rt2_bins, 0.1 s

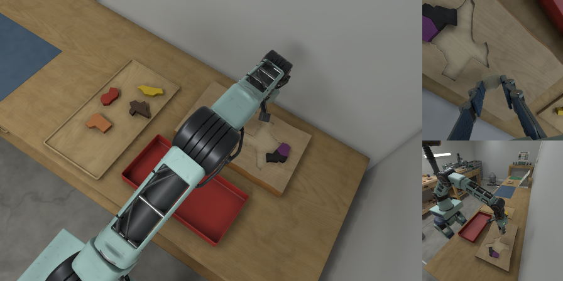R 673 -22 109, 8 13 -99, -83 56 0, 35. Base. Camera 54 -160 1015, 46 16 -87, 53 -84 12

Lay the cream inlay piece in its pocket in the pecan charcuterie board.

0 129 110 126 128 128 143 253 128 128 128
